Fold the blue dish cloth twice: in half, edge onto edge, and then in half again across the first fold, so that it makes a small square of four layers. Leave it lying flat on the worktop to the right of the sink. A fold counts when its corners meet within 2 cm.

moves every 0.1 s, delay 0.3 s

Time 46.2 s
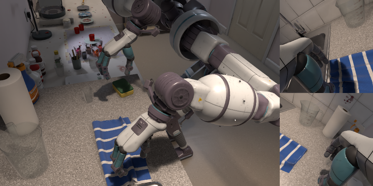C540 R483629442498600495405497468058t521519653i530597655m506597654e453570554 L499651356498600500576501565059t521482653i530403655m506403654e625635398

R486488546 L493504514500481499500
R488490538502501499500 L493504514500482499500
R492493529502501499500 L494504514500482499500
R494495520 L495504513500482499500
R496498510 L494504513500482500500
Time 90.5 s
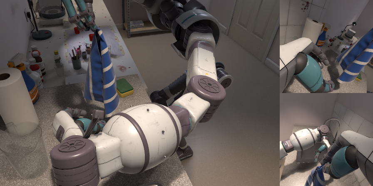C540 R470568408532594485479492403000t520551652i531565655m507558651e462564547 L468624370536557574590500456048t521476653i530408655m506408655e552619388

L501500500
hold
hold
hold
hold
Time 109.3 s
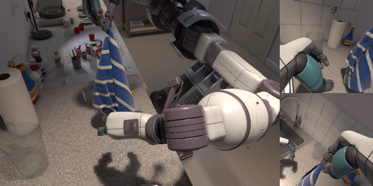C540 R481567408503599490419497442000t520551652i531565655m507559651e477562532 L492625367493574567599499511043t522474653i530411655m506410655e609625392

hold
hold
hold
hold
hold
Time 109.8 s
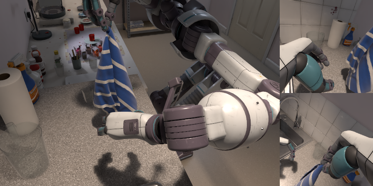C540 R481567408503599490419497442000t520551652i531565655m507559651e477562532 L492625367493574567599499511043t522474653i530411655m506410655e609625392

hold
hold
hold
hold
hold
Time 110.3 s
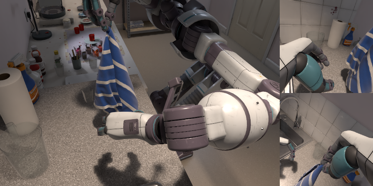C540 R481567408503599490419497442000t520551652i531565655m507559651e477562532 L492625367493574567599499511043t522474653i530411655m506410655e609625392

hold
hold
hold
hold
hold
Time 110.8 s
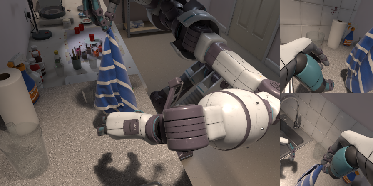C540 R481567408503599490419497442000t520551652i531565655m507559651e477562532 L492625367493574567599499511043t522474653i530411655m506410655e609625392

hold
hold
hold
hold
hold
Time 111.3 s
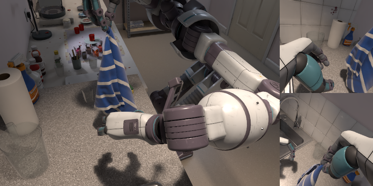C540 R481567408503599490419497442000t520551652i531565655m507559651e477562532 L492625367493574567599499511043t522474653i530411655m506410655e609625392

hold
hold
hold
hold
hold
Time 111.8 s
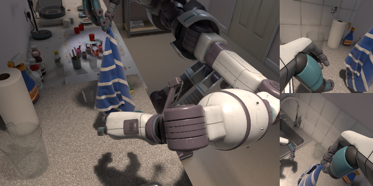C540 R481567408503599490419497442000t520551652i531565655m507559651e477562532 L492625367493574567599499511043t522474653i530411655m506410655e609625392

hold
hold
hold
hold
hold
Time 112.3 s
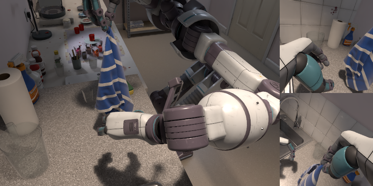C540 R481567408503599490419497442000t520551652i531565655m507559651e477562532 L492625367493574567599499511043t522474653i530411655m506410655e609625392

hold
hold
hold
hold
hold
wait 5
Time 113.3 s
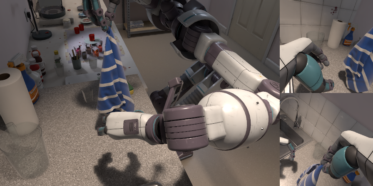C540 R481567408503599490419497442000t520551652i531565655m507559651e477562532 L492625367493574567599499511043t522474653i530411655m506410655e609625392

hold
hold
hold
hold
hold
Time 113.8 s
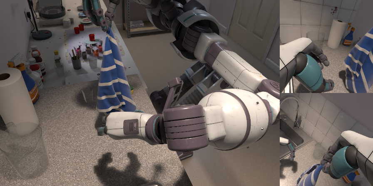C540 R481567408503599490419497442000t520551652i531565655m507559651e477562532 L492625367493574567599499511043t522474653i530411655m506410655e609625392

hold
hold
hold
hold
hold
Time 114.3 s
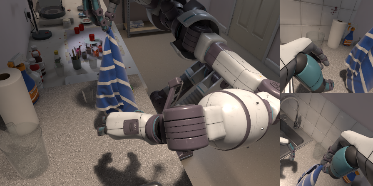C540 R481567408503599490419497442000t520551652i531565655m507559651e477562532 L492625367493574567599499511043t522474653i530411655m506410655e609625392

hold
hold
hold
hold
hold
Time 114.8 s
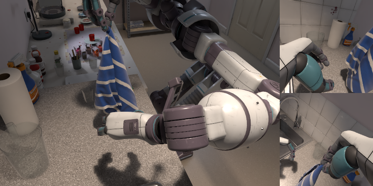C540 R481567408503599490419497442000t520551652i531565655m507559651e477562532 L492625367493574567599499511043t522474653i530411655m506410655e609625392

hold
hold
hold
hold
hold
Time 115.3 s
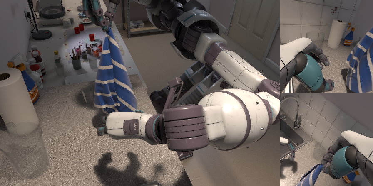C540 R481567408503599490419497442000t520551652i531565655m507559651e477562532 L492625367493574567599499511043t522474653i530411655m506410655e609625392

hold
hold
hold
hold
hold
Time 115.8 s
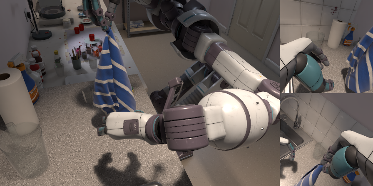C540 R481567408503599490419497442000t520551652i531565655m507559651e477562532 L492625367493574567599499511043t522474653i530411655m506410655e609625392

hold
hold
hold
hold
hold
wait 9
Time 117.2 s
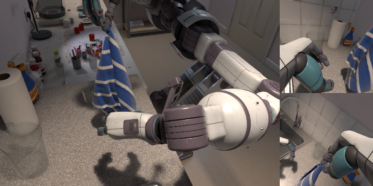C540 R481567408503599490419497442000t520551652i531565655m507559651e477562532 L492625367493574567599499511043t522474653i530411655m506410655e609625392

hold
hold
hold
hold
hold
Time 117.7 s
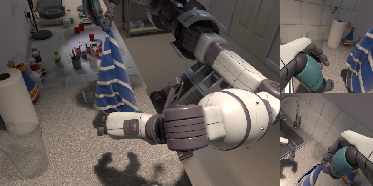C540 R481567408503599490419497442000t520551652i531565655m507559651e477562532 L492625367493574567599499511043t522474653i530411655m506410655e609625392

hold
hold
hold
hold
hold
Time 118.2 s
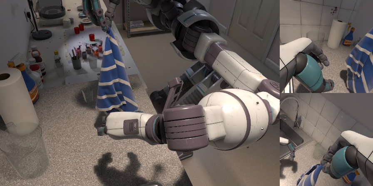C540 R481567408503599490419497442000t520551652i531565655m507559651e477562532 L492625367493574567599499511043t522474653i530411655m506410655e609625392

hold
hold
hold
hold
hold
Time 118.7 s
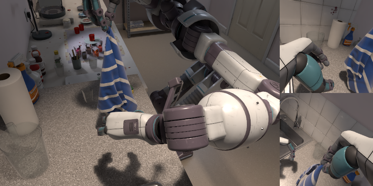C540 R481567408503599490419497442000t520551652i531565655m507559651e477562532 L492625367493574567599499511043t522474653i530411655m506410655e609625392

hold
hold
hold
hold
hold
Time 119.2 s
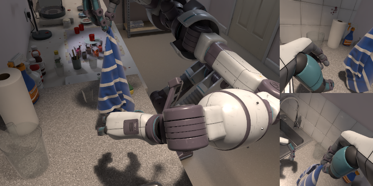C540 R481567408503599490419497442000t520551652i531565655m507559651e477562532 L492625367493574567599499511043t522474653i530411655m506410655e609625392

hold
hold
hold
hold
hold
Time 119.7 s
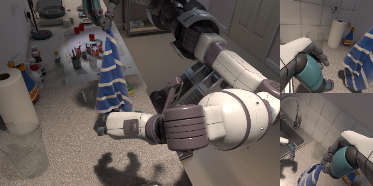C540 R481567408503599490419497442000t520551652i531565655m507559651e477562532 L492625367493574567599499511043t522474653i530411655m506410655e609625392

hold
L501503502502496502500
L502506503503490504500
L504509504505486505500
L504510506506484506500e537512514
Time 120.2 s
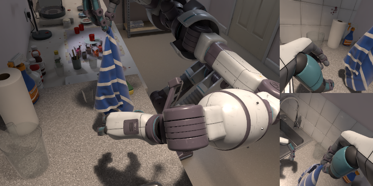C540 R481567408503599490419497442000t520551652i531565655m507559651e477562532 L492625367493574567599499511043t522474653i530411655m506410655e609625392

L504511506506482506500e538512516
L503511506506482506500e538511518
L503512507507482506500e538509520
L503513507507482506500e537509521
L504512507506482506500e534507521
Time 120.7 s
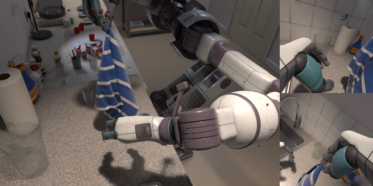C540 R481567408503599490419497442000t520551652i531565655m507559651e477562532 L492629370471567568594506534043t522474653i530411655m506410655e625629398

L503511508506482506500
L503511509506482506500
L502511509506482506500
L502510510506482506500
L501508511506483506500
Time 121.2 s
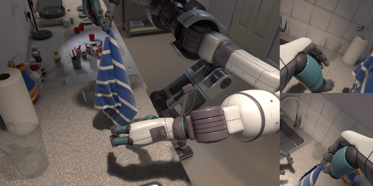C540 R481567408503599490419497442000t520551652i531565655m507559651e477562532 L493635373444555562578509562043t522474653i530411655m506410655e642633409

L501506510505486505500e518481515
L501505508504489504500e512480511
L500504506503491503500e507469508
L500503506503492502500e504457507
L501502504502493502500e499449506
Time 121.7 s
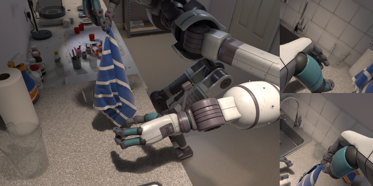C540 R481567408503599490419497442000t520551652i531565655m507559651e477562532 L492639378423543547555508583043t522474653i530411655m506410655e655626419

L501501503501495502500
L500501503501496501500
L498501504501497501500
L497501505502497501500
L498500505502497502500
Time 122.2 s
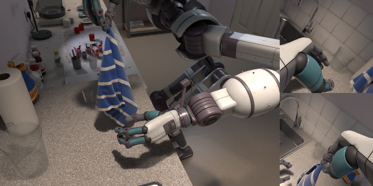C540 R481567408503599490419497442000t520551652i531565655m507559651e477562532 L493640380415537537542507590043t522474653i530411655m506410655e656605422

L499501504501497502500e484466503
L500502503501496502500e483466503
L498502505502495502500
L497502509504490504500
L497504514505486504500
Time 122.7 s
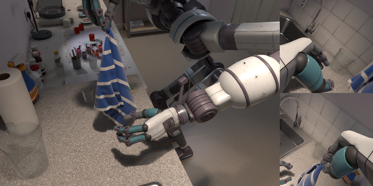C540 R481567408503599490419497442000t520551652i531565655m507559651e477562532 L492640382412534533537505593043t522474653i530411655m506410655e648581424

L495505520504487503500
L492504526503492503500e470475498
L489504528502496502500e477486496
L488503526
L490501522
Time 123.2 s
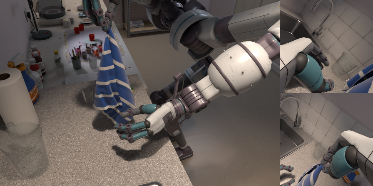C540 R481567408503599490419497442000t520551652i531565655m507559651e477562532 L491641387406528518519501598043t522474653i530411655m506410655e634561425

L493500516
L497500509
hold
hold
hold
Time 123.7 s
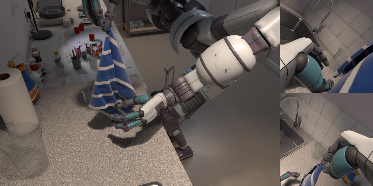C540 R481567408503599490419497442000t520551652i531565655m507559651e477562532 L486642399405526515516500599043t522474653i530411655m506410655e624556423

hold
hold
hold
hold
hold
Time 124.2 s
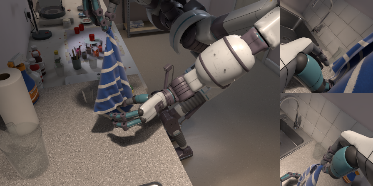C540 R481567408503599490419497442000t520551652i531565655m507559651e477562532 L486642399405526515516500599043t522474653i530411655m506410655e624556423

hold
hold
hold
hold
hold
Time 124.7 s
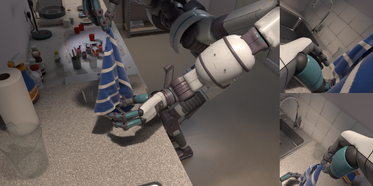C540 R481567408503599490419497442000t520551652i531565655m507559651e477562532 L486642399405526516516499599043t522474653i530411655m506410655e624556423

hold
hold
hold
hold
hold
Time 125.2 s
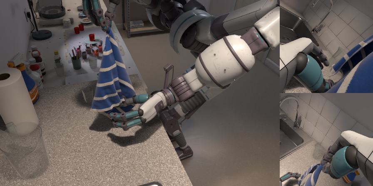C540 R481567408503599490419497442000t520551652i531565655m507559651e477562532 L486642399405526516516500599043t522474653i530411655m506410655e624556423

hold
hold
hold
hold
hold
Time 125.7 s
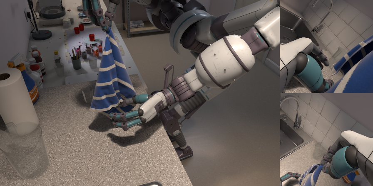C540 R481567408503599490419497442000t520551652i531565655m507559651e477562532 L486642399405526516516499599043t522474653i530411655m506410655e624556423

hold
hold
hold
hold
hold
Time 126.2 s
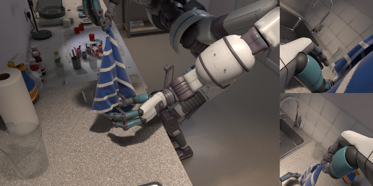C540 R481567408503599490419497442000t520551652i531565655m507559651e477562532 L486642399405526516516499599043t522474653i530411655m506410655e624556423

hold
hold
hold
hold
hold
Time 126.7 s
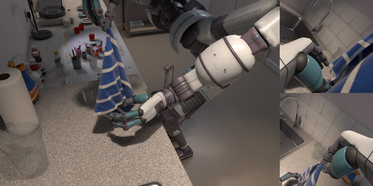C540 R481567408503599490419497442000t520551652i531565655m507559651e477562532 L486642399405526516516500599043t522474653i530411655m506410655e624556423

hold
hold
hold
hold
hold
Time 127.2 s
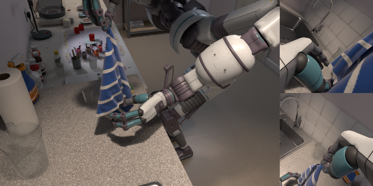C540 R481567408503599490419497442000t520551652i531565655m507559651e477562532 L486642399405526516516500599043t522474653i530411655m506410655e624556423

hold
hold
hold
hold
hold
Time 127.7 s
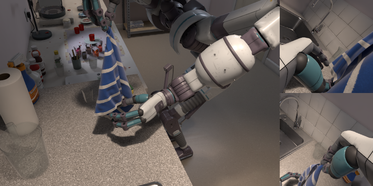C540 R481567408503599490419497442000t520551652i531565655m507559651e477562532 L486642399405526516516500599043t522474653i530411655m506410655e624556423

hold
hold
hold
hold
hold
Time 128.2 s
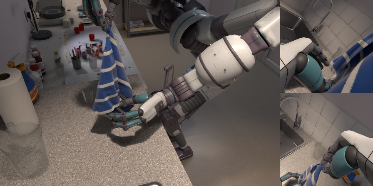C540 R481567408503599490419497442000t520551652i531565655m507559651e477562532 L486642399405526516516500599043t522474653i530411655m506410655e624556423

hold
hold
hold
hold
hold
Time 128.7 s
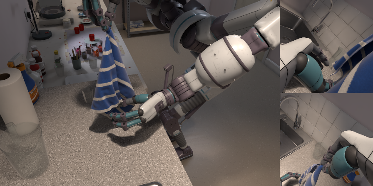C540 R481567408503599490419497442000t520551652i531565655m507559651e477562532 L486642399405526516516500599043t522474653i530411655m506410655e624556423

hold
hold
hold
hold
hold
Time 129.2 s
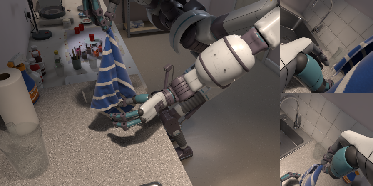C540 R481567408503599490419497442000t520551652i531565655m507559651e477562532 L486642399405526516516500599043t522474653i530411655m506410655e624556423

hold
hold
hold
hold
hold
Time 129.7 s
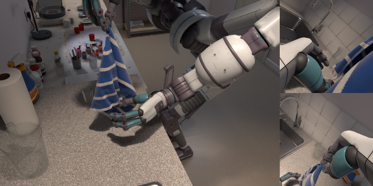C540 R481567408503599490419497442000t520551652i531565655m507559651e477562532 L486642399405526516516499599043t522474653i530411655m506410655e624556423

hold
hold
hold
hold
hold
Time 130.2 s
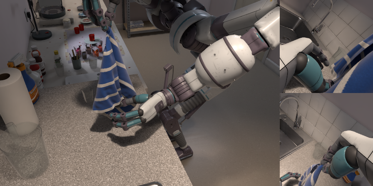C540 R481567408503599490419497442000t520551652i531565655m507559651e477562532 L486642399405526516516500599043t522474653i530411655m506410655e624556423

hold
hold
hold
hold
hold
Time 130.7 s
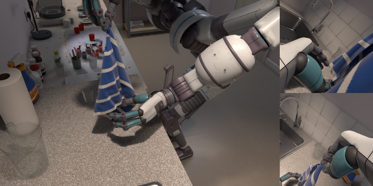C540 R481567408503599490419497442000t520551652i531565655m506559651e477562532 L486642399405526516516499599043t522474653i530411655m506410655e624556423

hold
hold
hold
hold
hold
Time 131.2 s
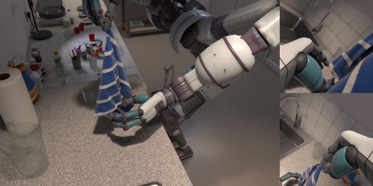C540 R481567408503599490419497442000t520551652i531565655m507559651e477562532 L486642399405526516516500599043t522474653i530411655m506410655e624556423

hold
hold
hold
hold
hold
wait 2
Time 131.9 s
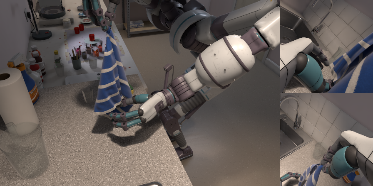C540 R481567408503599490419497442000t520551652i531565655m506559651e477562532 L486642399405526516516500599043t522474653i530411655m506410655e624556423

hold
hold
hold
hold
hold
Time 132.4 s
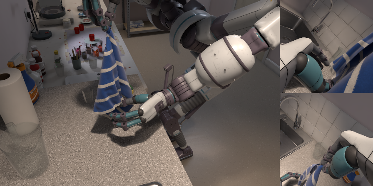C540 R481567408503599490419497442000t520551652i531565655m506559651e477562532 L486642399405526516516500599043t522474653i530411655m506410655e624556423

hold
hold
hold
hold
hold
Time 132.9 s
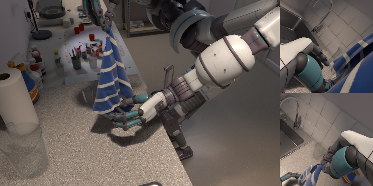C540 R481567408503599490419497442000t520551652i531565655m507559651e477562532 L486642399405526516516500599043t522474653i530411655m506410655e624556423

hold
hold
hold
hold
hold
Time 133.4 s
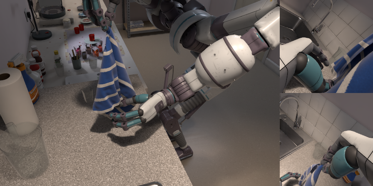C540 R481567408503599490419497442000t520551652i531565655m506559651e477562532 L486642399405526516516500599043t522474653i530411655m506410655e624556423

hold
hold
hold
hold
hold
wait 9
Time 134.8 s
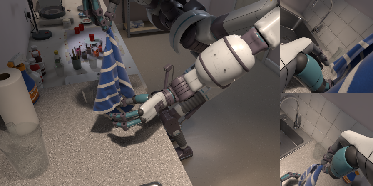C540 R481567408503599490419497442000t520551652i531565655m506559651e477562532 L486642399405526516516500599043t522474653i530411655m506410655e624556423

hold
hold
hold
hold
hold
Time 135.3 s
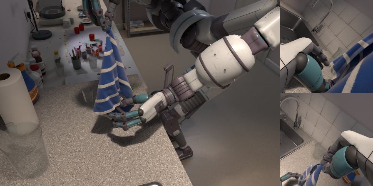C540 R481567408503599490419497442000t520551652i531565655m507559651e477562532 L486642399405526516516500599043t522474653i530411655m506410655e624556423

hold
R496500499500499500500 L497500502
R492500498 L493500504t500504500i500496500m500497500
R486501496499499499500e499498503 L489501507t500507500i500493500m500493500
R484503495499499499500e499494506 L487501508t500510500i500490500m500490500
R483506495499498500500e498493508 L487500508t500511500i500490500m500489500
R485510496e497494508 L488500508
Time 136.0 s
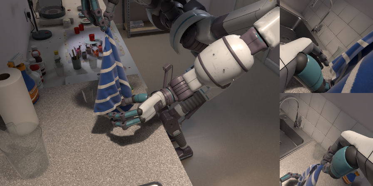C540 R479567408503599490419497441000t520551652i531565655m506559651e477563532 L484642400405526516516499599044t522474653i530410655m506410655e623556422

R487512497499499500500e496495509 L491500507
R491513498e496495509 L493500505
R495513499e496496508
R499511499e498497507
R500507500499500500500e499495506
